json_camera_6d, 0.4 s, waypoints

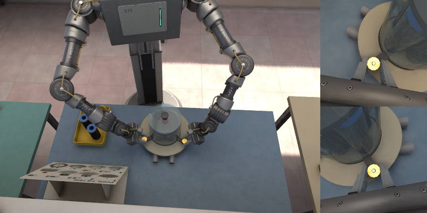R -88 178 1343, 59 37 72, 8 86 -51, 28. L 136 188 1333, -55 51 66, -19 -85 50, 28. Base. Camera 1319, -2 -50 -86
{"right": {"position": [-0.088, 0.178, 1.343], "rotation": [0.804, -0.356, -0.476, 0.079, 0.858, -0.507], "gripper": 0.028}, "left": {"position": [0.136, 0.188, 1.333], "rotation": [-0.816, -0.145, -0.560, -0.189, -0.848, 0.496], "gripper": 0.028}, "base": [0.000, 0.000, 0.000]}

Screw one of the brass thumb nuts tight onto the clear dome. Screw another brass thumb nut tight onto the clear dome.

{"right": {"position": [-0.088, 0.179, 1.343], "rotation": [0.793, -0.184, -0.581, -0.163, 0.854, -0.494], "gripper": 0.000}, "left": {"position": [0.137, 0.189, 1.332], "rotation": [-0.831, -0.323, -0.452, 0.060, -0.861, 0.505], "gripper": 0.000}, "base": [0.000, 0.000, 0.000]}
